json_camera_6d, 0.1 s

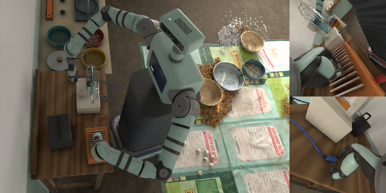R -442 -111 1637, -17 45 88, -7 88 -47, 20, tips 13 16 90, 14 63 91, 5 36 62. L -242 237 1378, -16 45 88, 34 86 -37, 0, tips 15 -33 88, 16 -46 89, 5 -36 61. Base. Camera 1469, 20 -45 -87
{"right": {"position": [-0.442, -0.111, 1.637], "rotation": [0.983, 0.141, 0.118, -0.070, 0.881, -0.467], "gripper": 0.020, "thumb": [0.013, 0.016, 0.090], "index": [0.014, 0.063, 0.091], "middle": [0.005, 0.036, 0.062]}, "left": {"position": [-0.242, 0.237, 1.378], "rotation": [0.926, -0.241, 0.289, 0.341, 0.862, -0.375], "gripper": 0.000, "thumb": [0.015, -0.033, 0.088], "index": [0.016, -0.046, 0.089], "middle": [0.005, -0.036, 0.061]}, "base": [0.000, 0.000, 0.000]}

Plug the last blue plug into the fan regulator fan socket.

{"right": {"position": [-0.442, -0.111, 1.638], "rotation": [0.983, 0.141, 0.118, -0.070, 0.882, -0.467], "gripper": 0.020, "thumb": [0.013, 0.016, 0.090], "index": [0.014, 0.063, 0.091], "middle": [0.005, 0.037, 0.063]}, "left": {"position": [-0.243, 0.238, 1.381], "rotation": [0.927, -0.242, 0.287, 0.342, 0.861, -0.377], "gripper": 0.000, "thumb": [0.015, -0.030, 0.090], "index": [0.015, -0.049, 0.091], "middle": [0.005, -0.036, 0.061]}, "base": [0.000, 0.000, 0.000]}
